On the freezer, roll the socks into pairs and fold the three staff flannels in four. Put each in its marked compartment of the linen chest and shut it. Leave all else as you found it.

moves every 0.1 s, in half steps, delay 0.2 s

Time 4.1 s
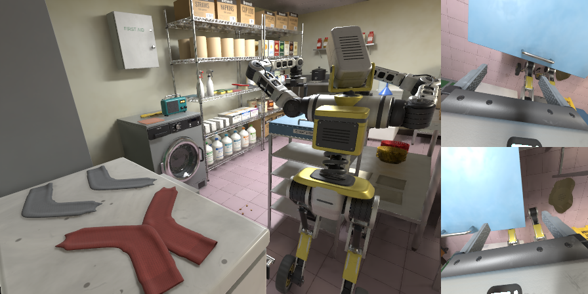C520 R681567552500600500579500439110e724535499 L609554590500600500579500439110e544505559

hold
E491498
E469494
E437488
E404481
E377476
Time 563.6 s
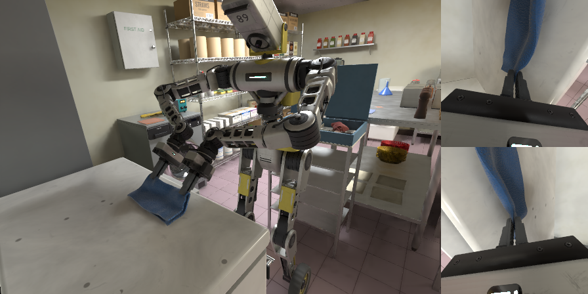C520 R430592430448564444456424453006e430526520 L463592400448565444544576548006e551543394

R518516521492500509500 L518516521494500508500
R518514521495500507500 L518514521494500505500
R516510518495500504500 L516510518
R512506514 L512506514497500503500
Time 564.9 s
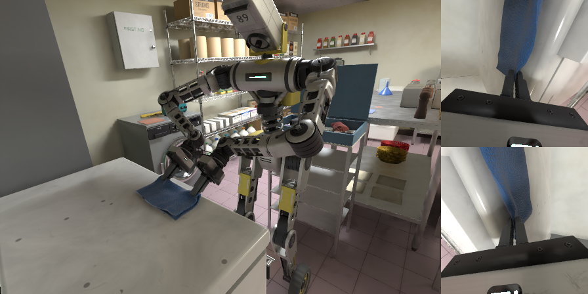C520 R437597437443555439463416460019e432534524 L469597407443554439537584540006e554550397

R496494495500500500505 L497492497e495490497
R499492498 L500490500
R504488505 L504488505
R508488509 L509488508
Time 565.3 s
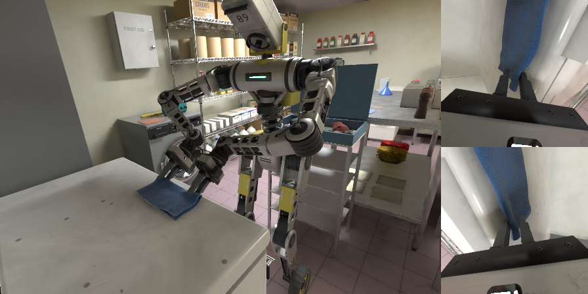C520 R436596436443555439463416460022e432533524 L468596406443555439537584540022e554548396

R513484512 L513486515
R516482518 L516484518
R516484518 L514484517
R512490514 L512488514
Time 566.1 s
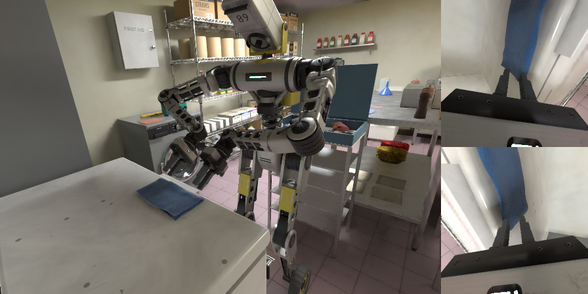C520 R440591441443555439463416460022e432532527 L472591411443555439537584540022e555548395

R500498500499504498504 L506496498
R497494500499508496503 L512492492502500499500
R499486498501512492500e497490487 L525484484505500496500
R497480497501518489500 L536478477506500495500
R496478495501524486503 L542476472508500494500
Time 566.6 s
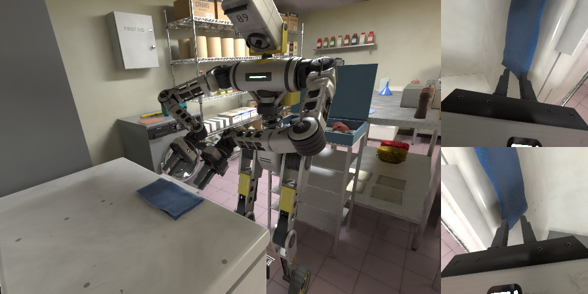C520 R440591441442555440460417461026e432532527 L474590410443555439537584540022e556547394

R495476497501526483505 L546480468506500492500
R496478493502526480500 L548486470506500492500e548474470
R498482488502528480500 L546490471509500492500e548474473
R501484483500528482500 L545492469509500492500e549476477
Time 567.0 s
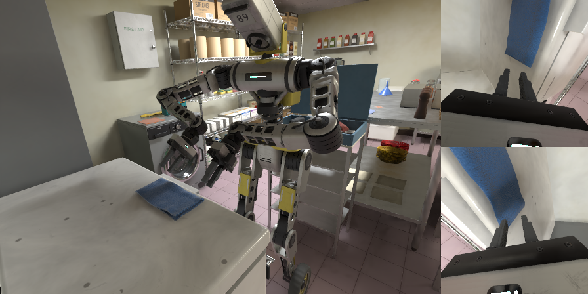C520 R439586440440562450446422469030e431530523 L482586405446561442541580544022e565543388

R504486480501528483504 L542492469509500492500
R506488476501528483500 L541494471509500492500
R508488475500528482500 L539498472509500492500
R509488474500528482500 L540498473508500491500
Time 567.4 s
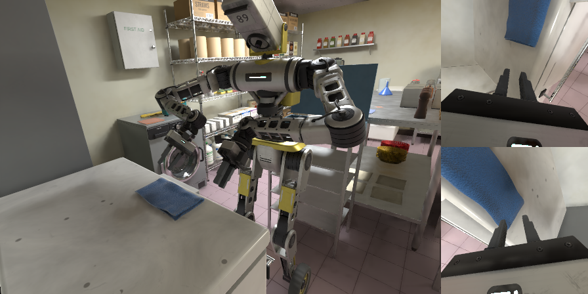C520 R439582437440571463430431481034e431530515 L492583398449567446546574549022e575538382

R512490471500526482505 L542496472506498492500
R514494470500526482500e514498451 L539496472508500494500
R515496469503528482500 L539498472509500492500
R517498467503528482500 L539498475509500492500
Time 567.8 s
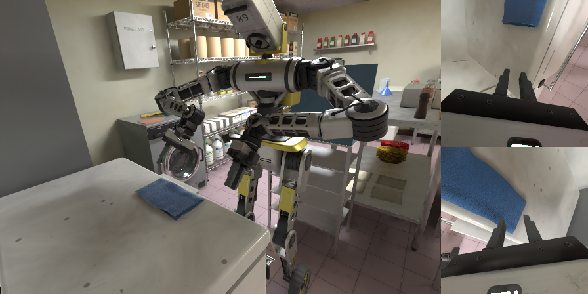C520 R441580431444579475419442497039e434531505 L501583392454573450550568554022e586533380

R519502470500528482500 L537500476508500494500
R519504470500528482500 L536498477508500494500
R521504466500526482503 L534498479506500495500
R523504462500526482500 L534498479505500493500
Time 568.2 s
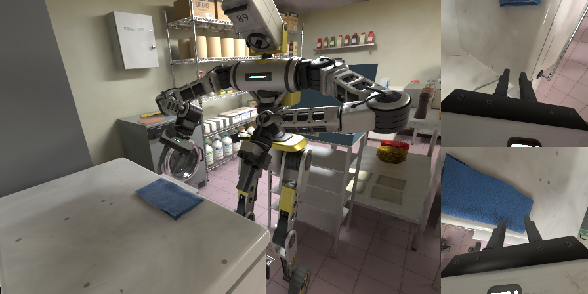C520 R445579424452587487413453514039e437532495 L509582386458579455554562558022e596529379

R524506461500526482500 L534500481505500493500
R527508458500528482500 L533500483506500495500
R528508455501528483500 L533500483506500495500
R529508454501526483500 L533500483506500495500
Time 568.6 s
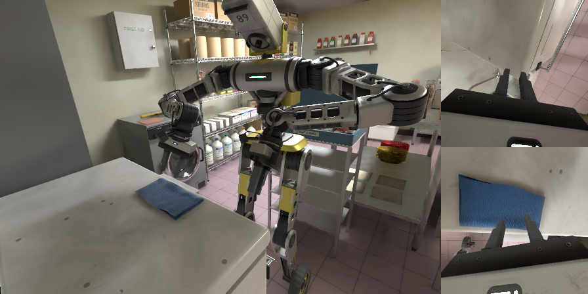C520 R450581416463593496412466532042e443534485 L517582382461582459557557560022e605525380

R529508457500526482505 L533500483506500495500
R530510461500528482500 L531498484506500495500
R533514464500528482500 L531498484505500493500
R534516469500526482500 L531500484506500495500
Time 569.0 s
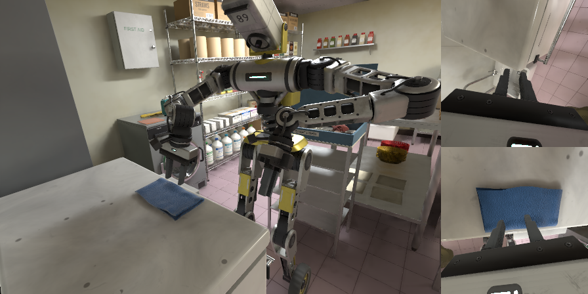C520 R456582407476597504416477550046e452534475 L524582378465586463559552563022e612522382

R531520471500524484500 L533500483506498495500
R525532476499516490500 L530500485506498495500
R518542482499506496503 L524500488506500495500
R512538490 L515502490
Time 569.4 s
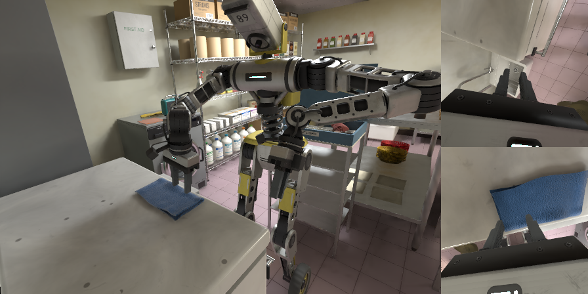C520 R463586400490599508426488566047e461534467 L531582375468589466560546565022e618520384

R506524495 L509502492502500496500
R503512497498500501500
R500504500498500501503 L502500499500500500500
R500500500500500500503
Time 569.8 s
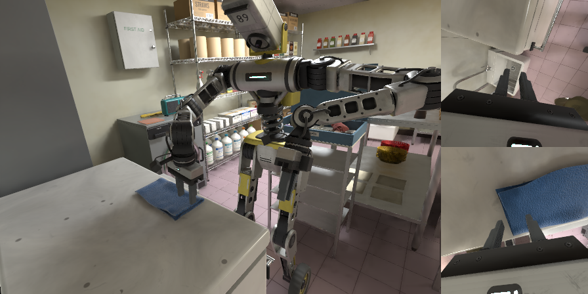C520 R466594397493599508427489568047e466537465 L535582372472591469562542566022e621518385

R498500501500500500495
hold
hold
hold
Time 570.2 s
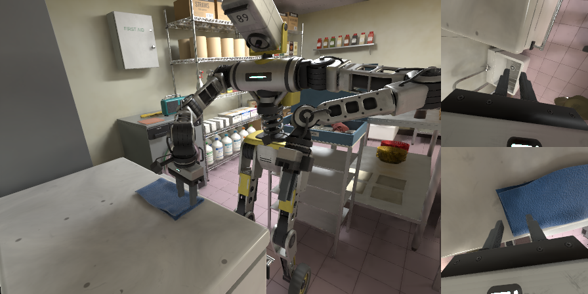C520 R466594397492599508427489568045e465537465 L535582372471591469562542566022e621518385

R500502500
R500506500
R500512500
R500518500
R502518499
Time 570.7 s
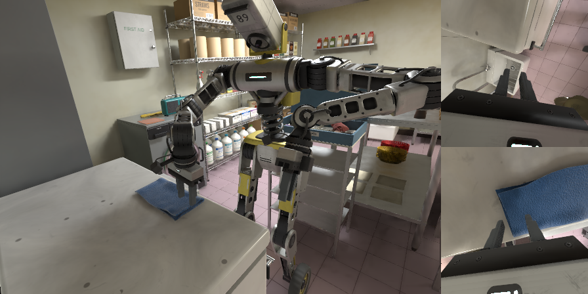C520 R466594397492599507427489568045e465537465 L535582372471591469562542566022e621518385

R500516497
R500514497
R502512499
hold
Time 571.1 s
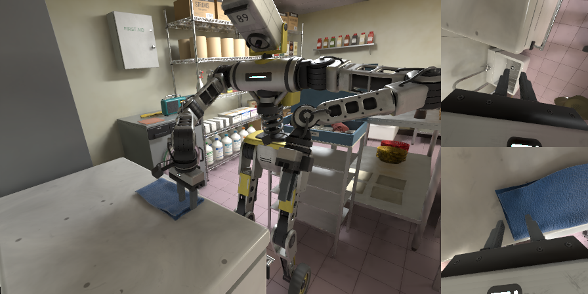C520 R466598397492599508427489568045e467538465 L535582372471591469562542566022e621518385

R500502500
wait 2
R500502500
R500504500
R500506500
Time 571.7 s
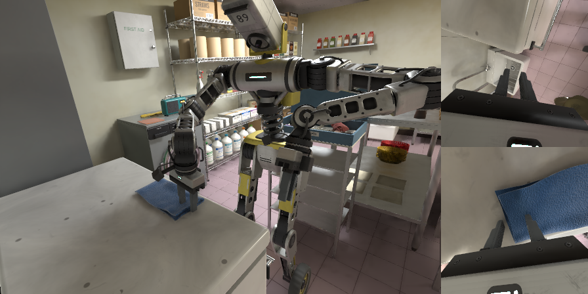C520 R466600397492599507427489568045e468539464 L535582372471591469562542566022e621518385

R500506500
R500506500
hold
L500500500
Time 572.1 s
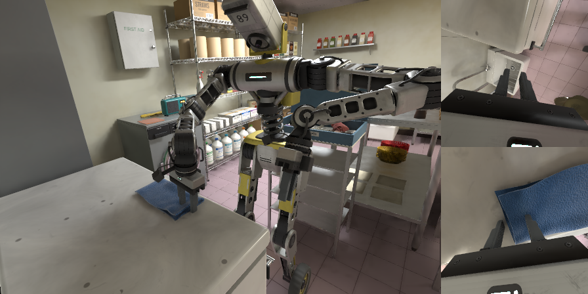C520 R466601397492599507427489568045e468539464 L535582372471591469562542566022e621518385

R500506500
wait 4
R498506501500500500495
R497504503501500502500
R495504504501500502495
R494506505503500503500
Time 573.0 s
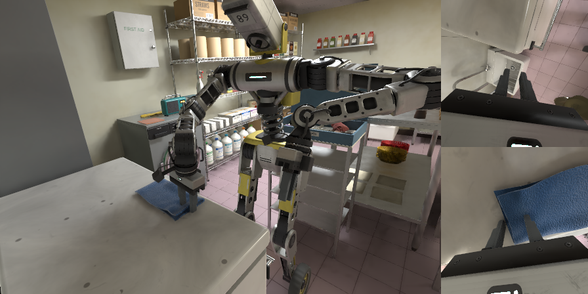C520 R466601397492599508427489568040e468539464 L535582372471591469562542566022e621518385

R494506505503500503494
R494506505504500502500
R494504505504500502494
R492506506504500505500
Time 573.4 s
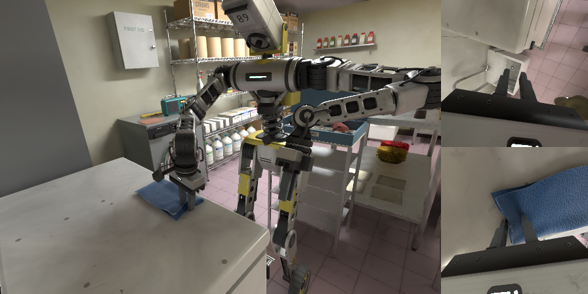C520 R465601397490599509428486567030e468539464 L535582372471591469562542566022e621518385

R494506505504500505494
R495504507504500505500
R495506507503500503496
R494504505
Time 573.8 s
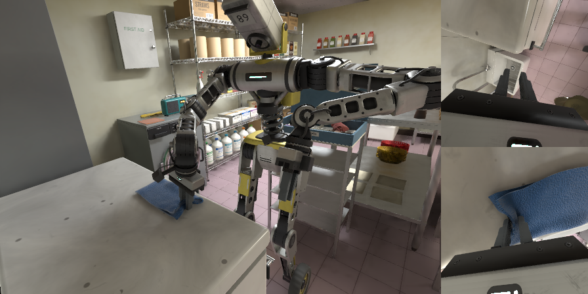C520 R464601398487598512428482567018e469538463 L535582372471591469562542566022e621518385

R494504505502500499495
R494506505
R495506504500502500497
R495504504
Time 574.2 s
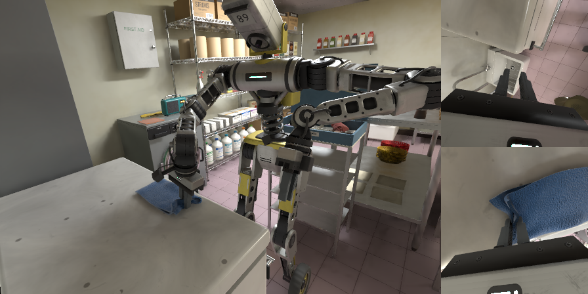C520 R463600399486598513428481566011e469538463 L535582372471591469562542566022e621518385

hold
R497506503
R498506501500500500497
R498506501500500500504
R498506501500500500504
hold
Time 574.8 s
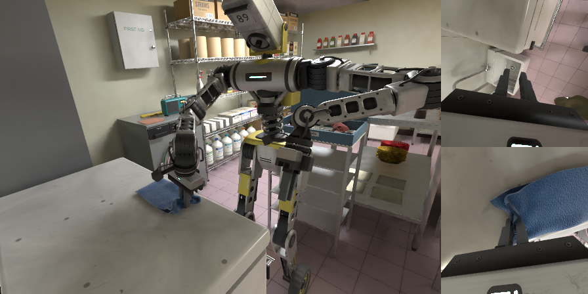C520 R463600399486598513428481567008e468538464 L535582372471591469562542566022e621518385

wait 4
R500498500499500498500
R498492501496500495500
R497482503492502491500
R497472503490502488500
R497468503488500486500
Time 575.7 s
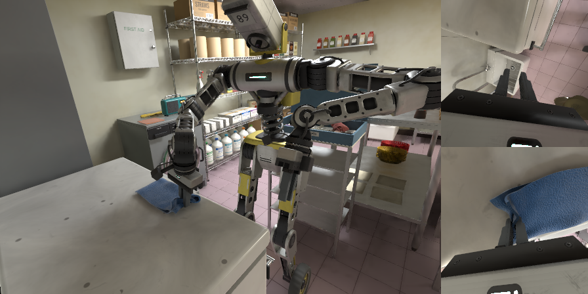C520 R463599400488599511428484567008e467539465 L535582372471591469562542566022e621518385

R497470503487500485500
R494474505486500483500
R489474509486500483500
R488474513486500483500
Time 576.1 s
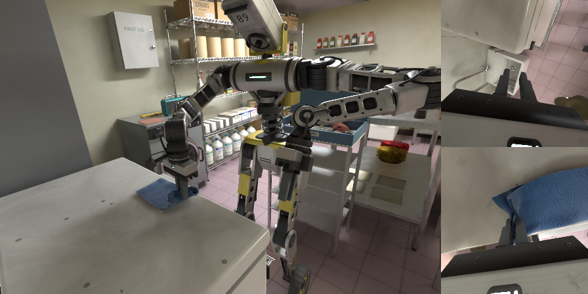C520 R462593400498600502427498568008e460540470 L535582372471591469562542566022e621518385

R485474516484500482500
R482478516484500482500
R480482514484500482500
R482488516486500483500
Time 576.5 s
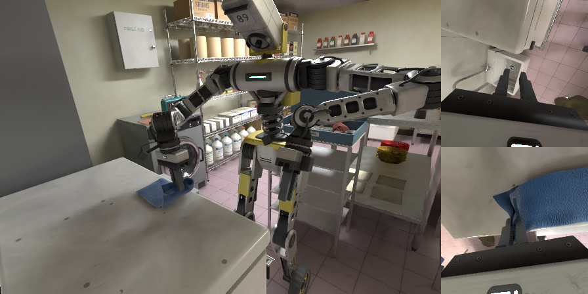C520 R459587403511599490428515568008e452542479 L535582372471591469562542566022e621518385

R483490517484500485500
R482490518485500486500
R480492520487500485500
R480492520487500485500
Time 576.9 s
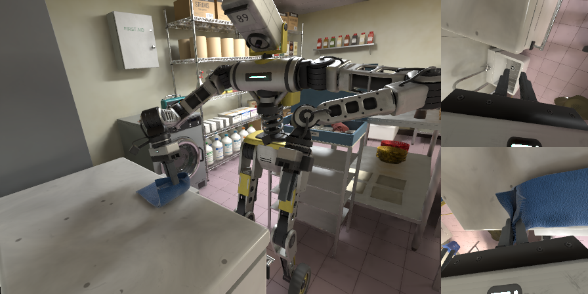C520 R455584407523595479431531565008e447545488 L535582372471591469562542566022e621518385

R478492521487500485500
R477494519487500485500
R477496519488500486500
R482498516491500489500
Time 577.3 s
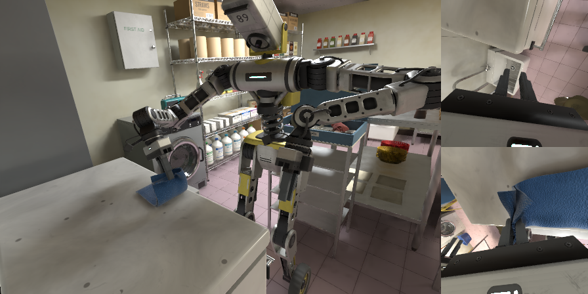C520 R451582411533590470435545561007e444547497 L535582372471591469562542566022e621518385

R489498512494500492500
hold
hold
hold
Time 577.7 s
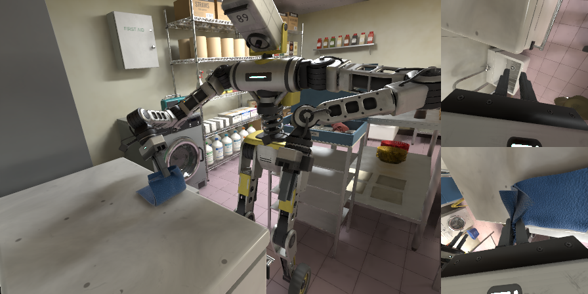C520 R447582414539585464438553558007e443549502 L535582372471591469562542566022e621518385

hold
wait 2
R495500504497500497500
R489500509493500495500
R483502514491500492500
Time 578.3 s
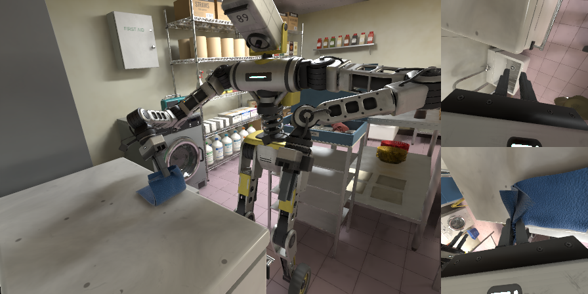C520 R447582414539585464438553558007e443549502 L535582372471591469562542566022e621518385

R482504518491500489500
R479506518490500488500
R477508519490500488500
R477508519488500489500
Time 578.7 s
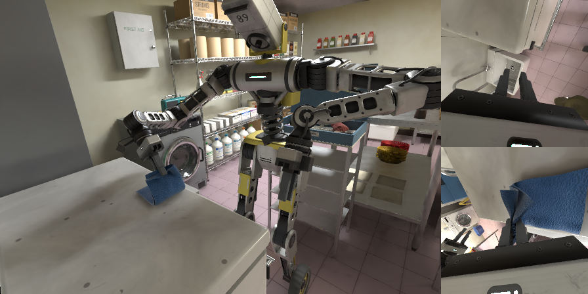C520 R444582418544580459442560555007e443550507 L535582372471591469562542566022e621518385

R480510520489500491500e498504525
R480512520492500491500
R482514518495500494500
R482516518496500495500
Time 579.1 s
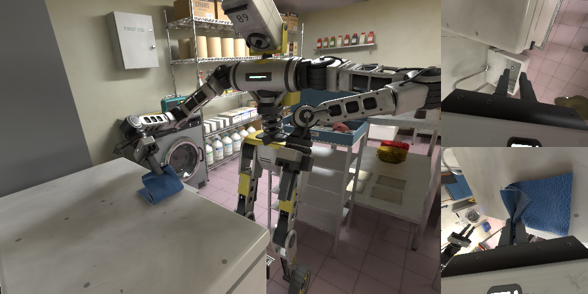C520 R439584422550573453446569549008e442552512 L535582372471591469562542566022e621518385

R482516518496500495500
R481520521496500495500
R482520518496500495500
R482522516
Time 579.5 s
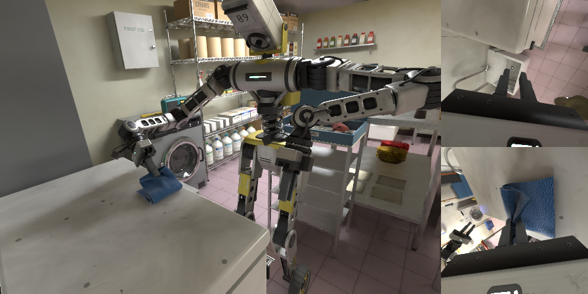C520 R435588427553569451449572547008e443553516 L535582372471591469562542566022e621518385

R485524513499500498500
R485526513499500498500
R486526512
R489520509499502498500
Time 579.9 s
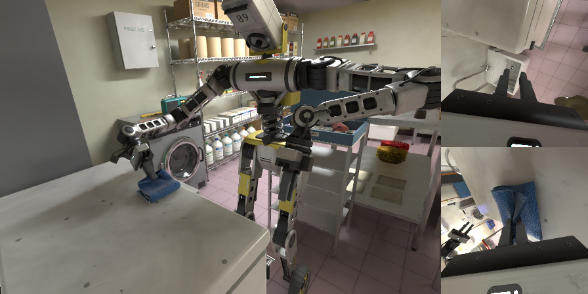C520 R431593429554567450450574546008e443554516 L535582372471591469562542566022e621518385

R494514505
R497506503500500500500
R498502501
hold
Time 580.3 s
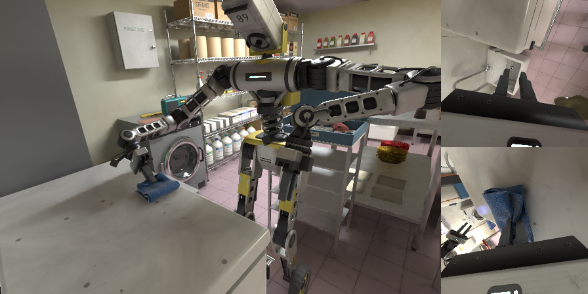C520 R429597431554567449451575546007e444554516 L535582372471591469562542566022e621518385

hold
R502498499501500502514
R503496497501500502510
R502494496503500503500
R502496496503500503508
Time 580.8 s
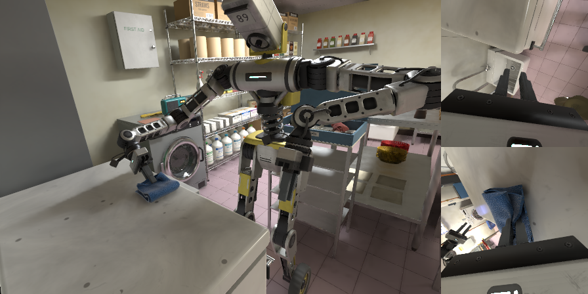C520 R429596431554567449451574546018e444554516 L535582372471591469562542566022e621518385

R505494496503500503500
R505494496503500503512
R505494496
R505496496501500502500
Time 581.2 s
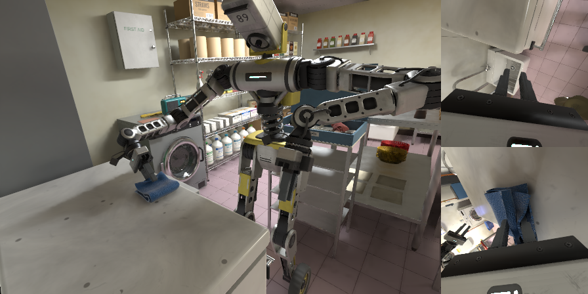C520 R430595430553569450449572547026e443554516 L535582372471591469562542566022e621518385

hold
hold
hold
hold
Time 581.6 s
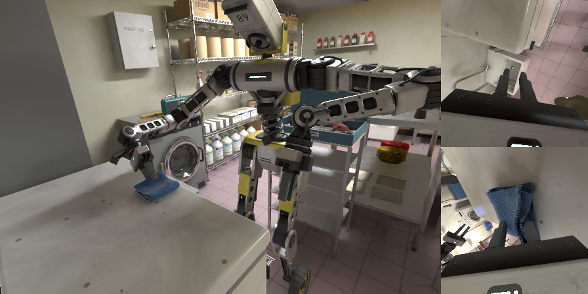C520 R431594430552570451449571548034e443554516 L535582372471591469562542566022e621518385

R497500503504500505505
R494500505508500509506
R488498510513500512500
R485498516517500517500
R482492518518500518500
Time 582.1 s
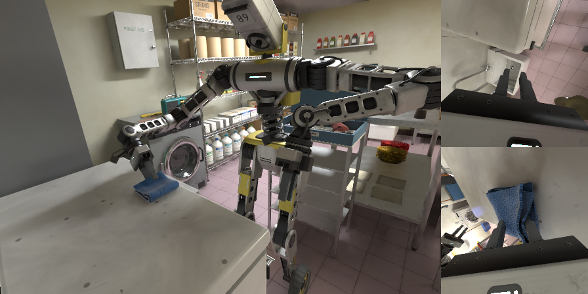C520 R430594430549573453446568550040e443553516 L535582372471591469562542566022e621518385

R480486517516500515503
R486482512512500514500
R494478505510500512500
R497476503510500512500
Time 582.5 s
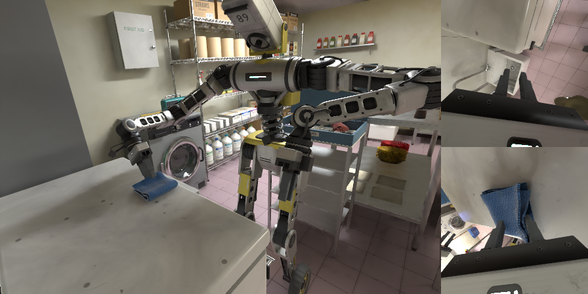C520 R426592434540584463439554558043e440549517 L535582372471591469562542566022e621518385

R497472503510500512504
R500474503512500511500
R501474502512500511500
R506476498510500512500
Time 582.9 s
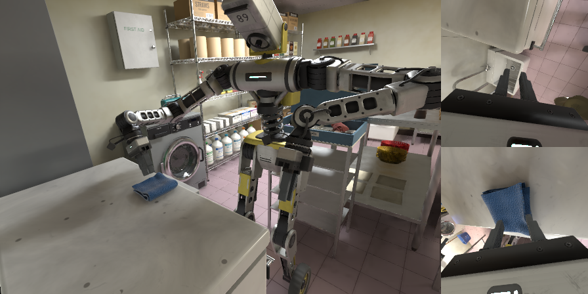C520 R425586435530591471434542562047e438545516 L535582372471591469562542566022e621518385

R508478494510500512505
R511478488512498511500
R512480487511498509500
R511484491506500508500
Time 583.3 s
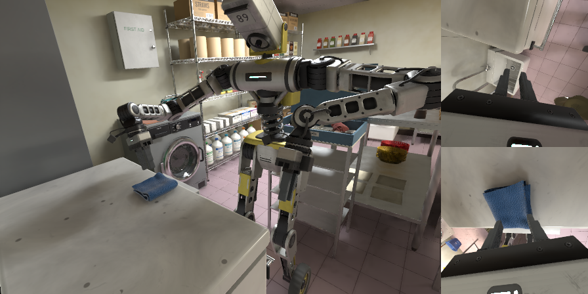C520 R426582434523595478431532565052e437543514 L535582372471591469562542566022e621518385

R506490495504500505500
R503496497503500503500
hold
hold
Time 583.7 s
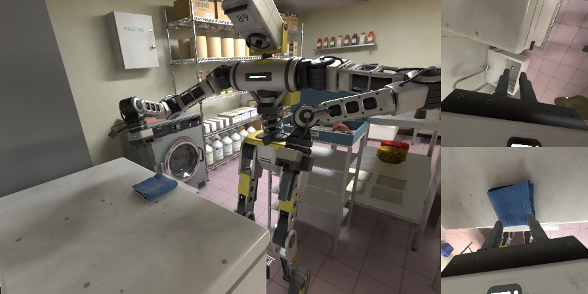C520 R428578432518597483429524566052e437541509 L535582372471591469562542566022e621518385

hold
R506502492503500503500
R515504484506500508500
R523504475510500512500
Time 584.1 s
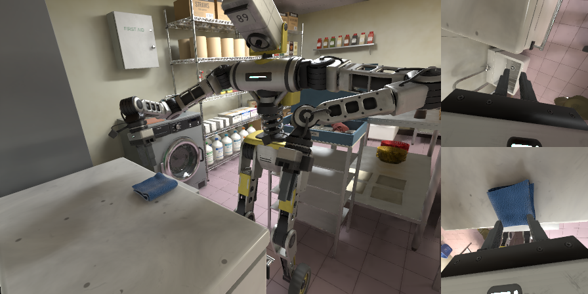C520 R429578432517597484429524566052e437541509 L535582372471591469562542566022e621518385

R529506470516500515500
R529512470517500517500
R528516474516500518500
R526520478516500518500
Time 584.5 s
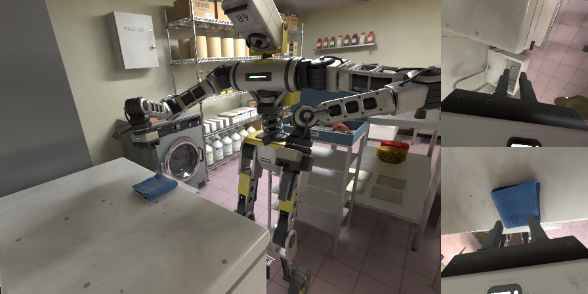C520 R433580427509599492427512568052e439541502 L535582372471591469562542566022e621518385

R522522479514500517500
R517530483513500515500e517496462
R515538487513500515500
R511534491509500511500
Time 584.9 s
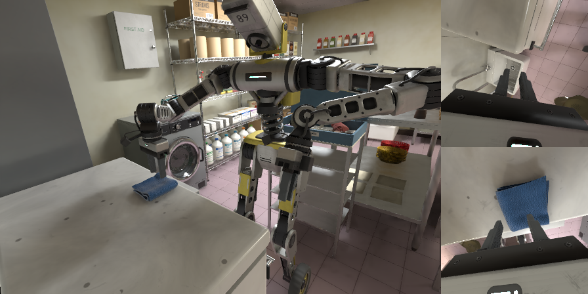C520 R439584422496600503427495568052e443540491 L535582372471591469562542566022e621518385

R507524496505500506500
R503512500503500503500
hold
R500500500
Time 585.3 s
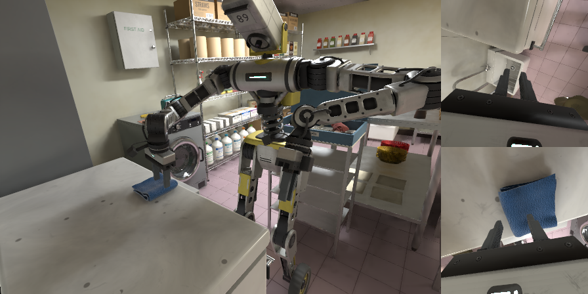C520 R441591420488599511428484567052e446541486 L535582372471591469562542566022e621518385

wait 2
R500506500
R497512500
R497518500
R498522501
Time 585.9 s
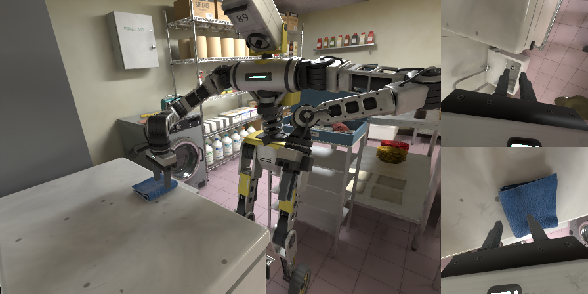C520 R441591420488599511428483567052e446541486 L535582372471591469562542566022e621518385

R501524502
R501524502
R498520501
R497514500501500502500
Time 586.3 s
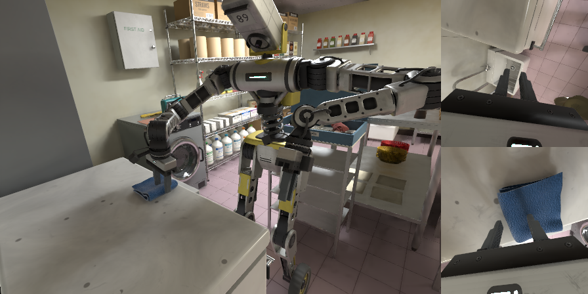C520 R441596420488599511428483567052e447543486 L535582372471591469562542566022e621518385

R499508498
hold
hold
hold
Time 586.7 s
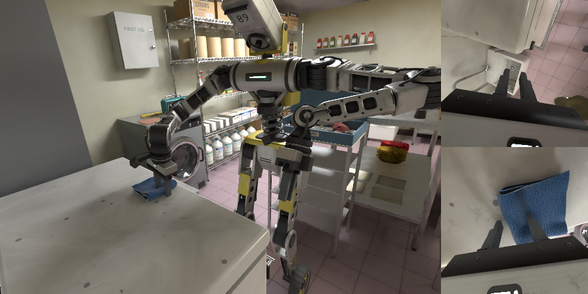C520 R441599420487598512428482567052e448544486 L535582372471591469562542566022e621518385

R500502500
R500504500
hold
R500504500
R500504500
R500506500
hold
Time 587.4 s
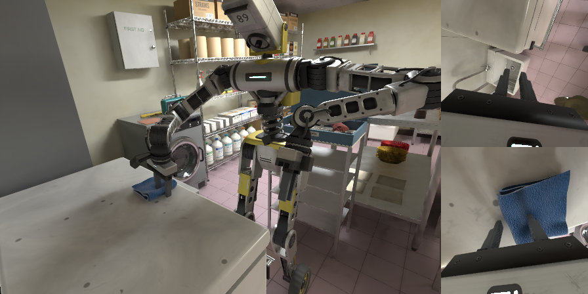C520 R441599420487598512428482567052e448544486 L535582372471591469562542566022e621518385

hold
hold
R500506500
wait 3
R498504501502500499494
R495506504505500503500
R495506504505500506494
